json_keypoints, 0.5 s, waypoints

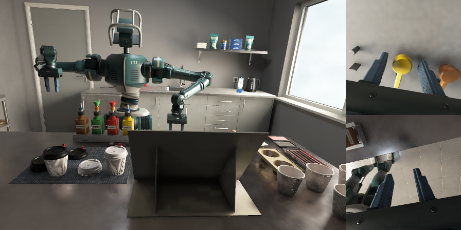R 278 -379 262, 0 0 -100, 1 -100 0, 36. L 353 332 36, 0 0 -100, 1 -100 0, 54. Base. Camera 1456 225 467, -96 7 -27, 6 100 5
{"right": {"points": [278.8, -379.0, 382.2, 278.2, -351.2, 262.2, 278.6, -406.9, 262.3]}, "left": {"points": [352.6, 331.8, 156.4, 352.9, 294.9, 36.4, 352.2, 368.6, 36.4]}, "base": [0.0, 0.0, 0.000]}

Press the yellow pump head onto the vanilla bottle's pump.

{"right": {"points": [278.3, -378.8, 382.3, 278.5, -350.8, 262.4, 278.5, -406.5, 262.3]}, "left": {"points": [351.9, 331.7, 154.1, 352.2, 314.9, 34.1, 351.8, 348.6, 34.1]}, "base": [0.1, -0.3, 0.000]}
